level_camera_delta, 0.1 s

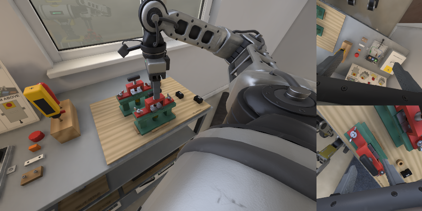R -12 241 333, 1 100 0, -19 0 98, 57. L -378 -77 44, 0 100 0, -67 0 -74, 110. Base. Head -48 44. Camera 428, 0 69 72, 100 0 0

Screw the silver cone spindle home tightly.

R501482499500483500514 L500500500 B500500500
